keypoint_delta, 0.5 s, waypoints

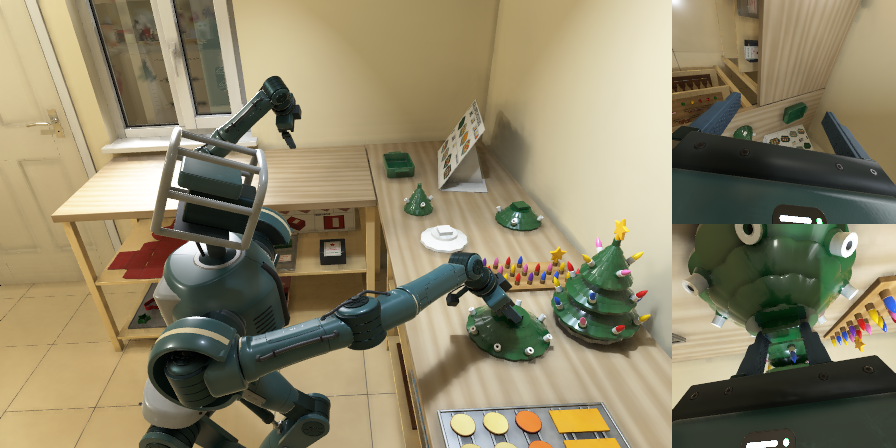R 395 760 833, 63 76 13, -20 0 98, 44. L -161 467 1403, 11 77 63, 5 -64 77, 110. Base. Camera 835, -2 51 86, 100 5 0

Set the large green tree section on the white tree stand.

R489443496498500514504500486
